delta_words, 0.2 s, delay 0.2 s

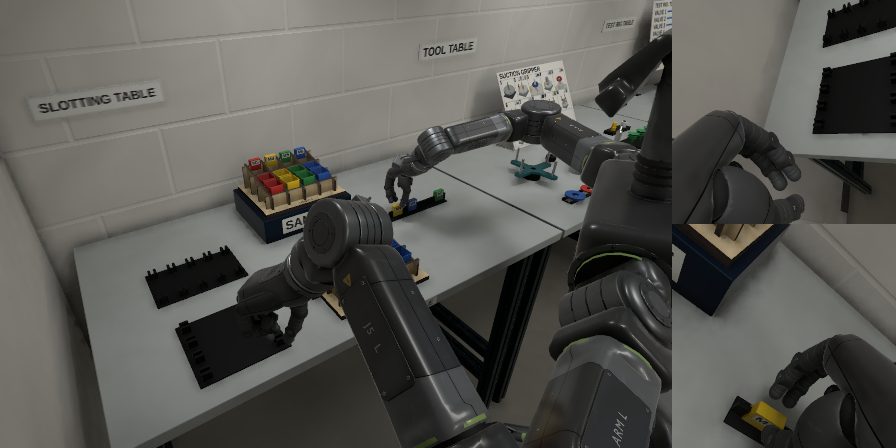R 169 578 1052, 1 100 0, -55 1 84, 22, tips 15 29 125, 23 65 126, 6 66 126, -10 40 66, -22 39 60. L -82 432 414, 0 100 0, 93 0 -36, 10, tips 15 -34 125, 24 -59 125, 6 -59 126, -10 -40 66, -21 -39 60. Base. Camera 634, -1 53 85, 100 1 0

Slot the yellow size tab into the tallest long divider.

R left 1 down 15 near 1 tipaway 0 open 1t500500500i500500500m500500500r500500500l500500500 L right 0 close 1t500500500i500500500m500500500r500500500l500500500 B500500500
